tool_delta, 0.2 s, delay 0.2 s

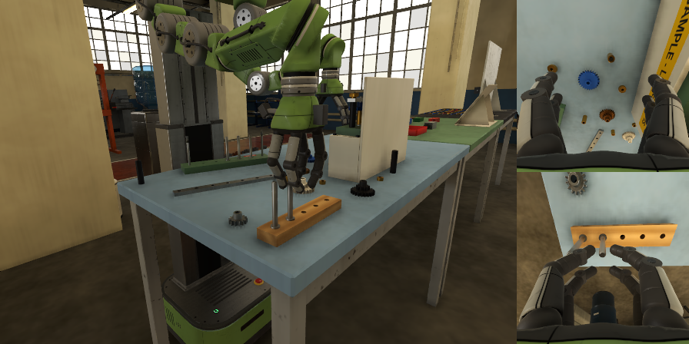R 66 155 488, 0 100 0, 70 0 72, 20, tips 19 -18 147, 18 18 147, -18 18 147, -18 -18 147. L 257 109 1065, 0 100 0, 72 0 -70, 126, tips 18 74 147, 18 -74 147, -18 -74 147, -18 74 147. Base. Camera 1118, -1 27 96, 100 3 0

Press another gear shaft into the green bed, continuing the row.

R498500501500500500501t500499500i500501500m500500500r500500500 L500500500500500500500
